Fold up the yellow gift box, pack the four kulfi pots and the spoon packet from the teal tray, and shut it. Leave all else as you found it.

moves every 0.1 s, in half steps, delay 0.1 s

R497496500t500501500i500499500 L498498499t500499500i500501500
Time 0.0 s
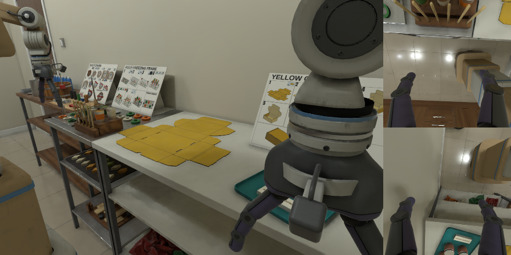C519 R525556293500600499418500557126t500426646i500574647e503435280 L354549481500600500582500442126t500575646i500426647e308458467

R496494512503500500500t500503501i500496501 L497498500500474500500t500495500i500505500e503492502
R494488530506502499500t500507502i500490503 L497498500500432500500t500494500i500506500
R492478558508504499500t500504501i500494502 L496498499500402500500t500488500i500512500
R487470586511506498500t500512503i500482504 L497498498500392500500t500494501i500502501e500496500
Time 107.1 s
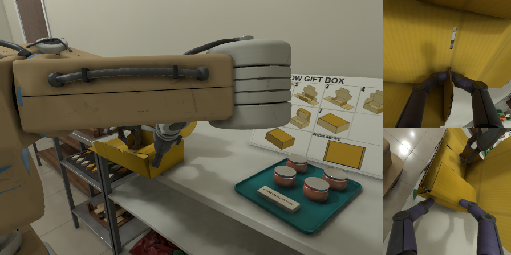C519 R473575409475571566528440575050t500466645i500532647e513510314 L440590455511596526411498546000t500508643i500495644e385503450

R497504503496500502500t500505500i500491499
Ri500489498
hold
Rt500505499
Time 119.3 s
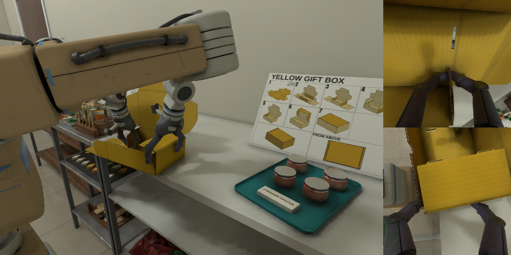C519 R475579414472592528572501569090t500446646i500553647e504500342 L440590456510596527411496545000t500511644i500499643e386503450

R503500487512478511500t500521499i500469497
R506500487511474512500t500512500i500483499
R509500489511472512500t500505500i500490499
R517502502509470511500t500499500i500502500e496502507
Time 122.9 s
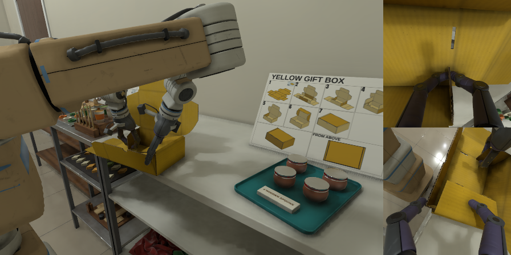C519 R467575413460587530526479594085t500450646i500551647e505499339 L440590456510596527411496545000t500511644i500498643e386503450

R493502508499532510500
R495502506498528509500i500493500
R496502502499522507500
Ri500497501
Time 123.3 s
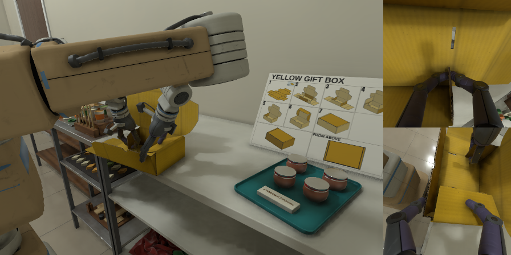C519 R466575416462584538545481587079t500450646i500545646e507502337 L440590456510596527411496545000t500511644i500498643e386503450

R501502498i500498501
Ri500499500
Ri500500501
Rt500502500i500499500
R501502498496502499500i500499500
R502502501
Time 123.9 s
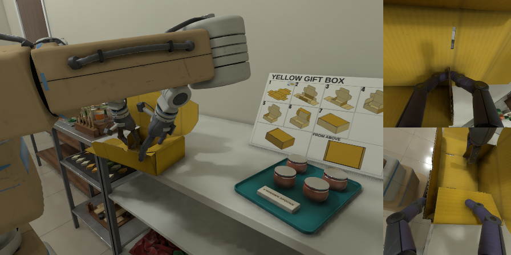C519 R466575416462584539547481586078t500450646i500545647e507503336 L440590456510596527411496545000t500511644i500498643e386503450

R500504503494502498500t500505500i500494499
R502504504t500509500i500488499
R502504504494502500500t500515499i500480498
R502502504495502503500t500511500i500486499
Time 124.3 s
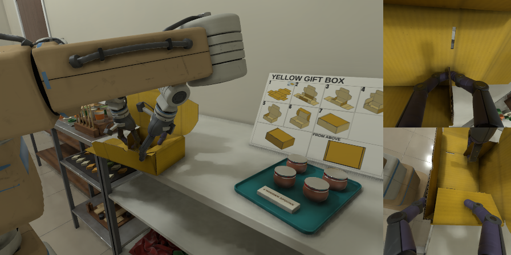C519 R466575416463585537548483586070t500453646i500540646e506502338 L440590456510596527411496545000t500511644i500498643e386503450

Rt500511499i500489499
Rt500509499i500494499
Rt500507499i500497500
Rt500504500i500499501
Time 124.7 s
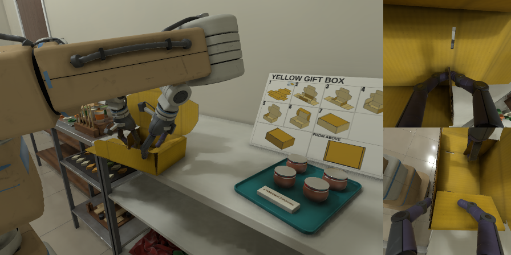C519 R466576417462586535548486586050t500462646i500529645e505502340 L440590456510596527411496545000t500511644i500498643e386503450

R500500500497500500500t500503500i500501501
R499502502496498499500t500502500i500502501
R497504503491498498500
R497506503489498498500i500503501
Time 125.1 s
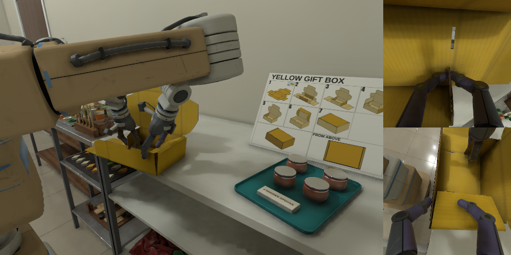C519 R466576417462586534547487587050t500462646i500529646e505502340 L440590456510596527411496545000t500511644i500498643e386503450

R497510503487498497500t500502500
R497510503487500494500
R499510502487502494500t500501500
R499510502487502494500i500503501
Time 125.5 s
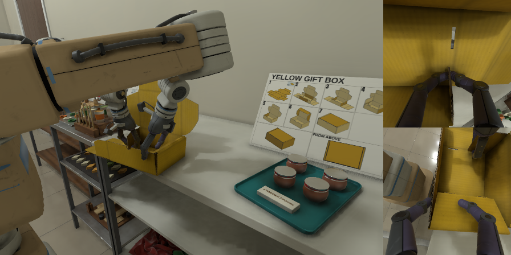C519 R465577417464590526546492588051t500462646i500530646e502500346 L440590456510596527411496545000t500511644i500498643e386503450

R502510501487502494500
R502508501488502492500
R503506500488502492500
R504506498488502492500
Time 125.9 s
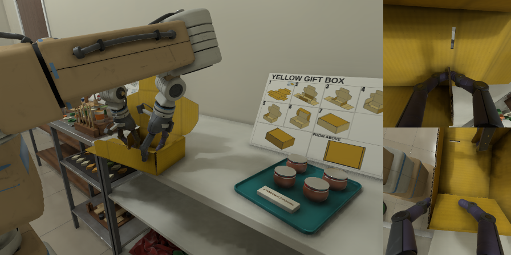C519 R466579417469593518547498588052t500462646i500531646e497499352 L440590456510596527411496545000t500511644i500498643e386503450

R504506498488504492500
R503504497488502492500
R503504497489502491500
R503504497489502491500
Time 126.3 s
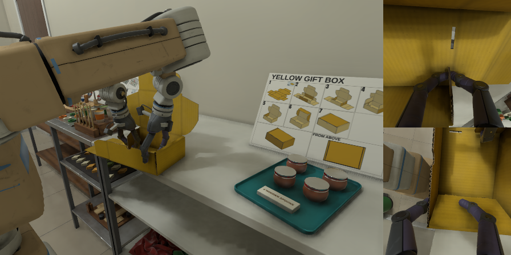C519 R466581417474596511548504587053t500462646i500532647e493497357 L440590456510596527411496545000t500511644i500498643e386503450

R503504497489502491500
R503504497491500492500
R503504497492500493500
R501502498495500496500
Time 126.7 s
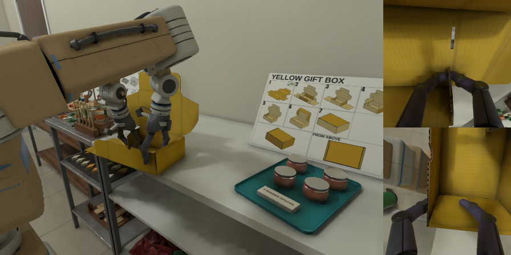C519 R467582416480598504549507587054t500462646i500532647e488496361 L440590456510596527411497545000t500511644i500498643e386503450

hold
hold
R503500497497502497500
R504502495495502496500
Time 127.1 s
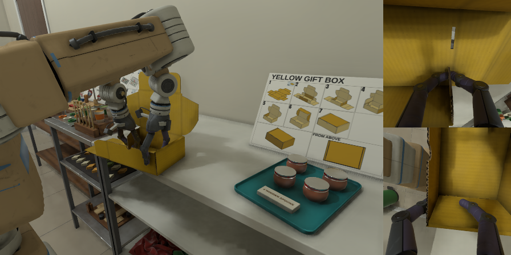C519 R467582416481598502550508586054t500462646i500533647e486496363 L440590456510596527411497545000t500511644i500498643e386503450

R505504497497502495500
R505504497498502496500
R504502495498496496500t500499500i500504500
R505500494498488496500t500498500i500506500
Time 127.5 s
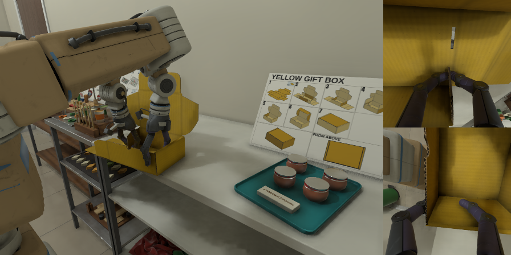C519 R468583416484599500551508586054t500462646i500532647e485496364 L440590456510596527411497545000t500511644i500498643e386503450

R508498491500478494500t500490500i500515500
R509498489501470496500t500490500i500516500e490484502
R512498492501464496500i500515499
R514498493501462496500i500511499
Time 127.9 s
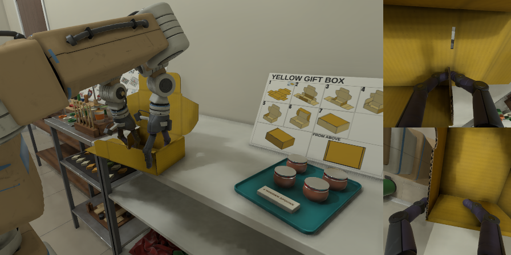C519 R470583414488599497538507592073t500454646i500543647e483494364 L440590456510596527411497545000t500511644i500498643e386503450

R515500495503462497500
R514500496501462498500t500504500i500497500
R514500502500464497500
R513500509501464496500t500505500i500489501
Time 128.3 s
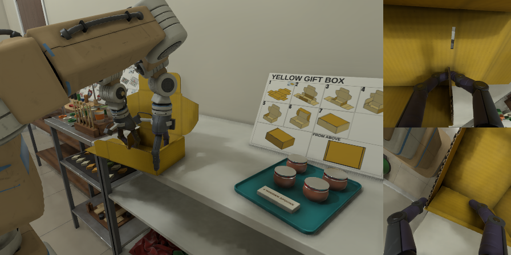C519 R473583413491599496511505599083t500452646i500552646e482492364 L440590456510596527411497545000t500511644i500498643e386503450

R514500512503464497500t500502500i500494500
R514500512503464497500t500506500
R512502511501462496500t500507500i500502500
R511502509502462494500t500499500i500494500
